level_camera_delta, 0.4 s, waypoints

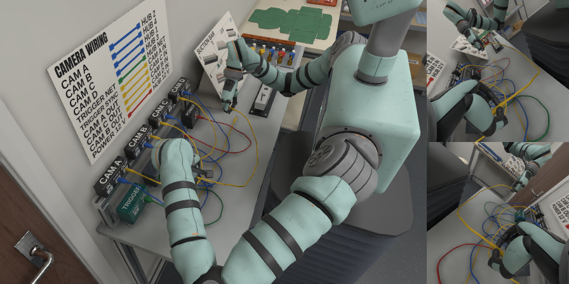R 66 661 794, 15 99 4, -54 12 -83, 0, tips 15 31 89, 16 47 91, 6 38 52. L -46 661 491, 9 99 -13, -13 -11 -98, 0, tips 15 -31 89, 16 -46 91, 5 -38 53. Base. Camera 829, 0 72 70, 100 0 0

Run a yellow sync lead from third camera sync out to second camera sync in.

R362517506491475511500t503516491i504483487m500500500 L392517586514525502501t503483491i504517487m500500500 B500500500
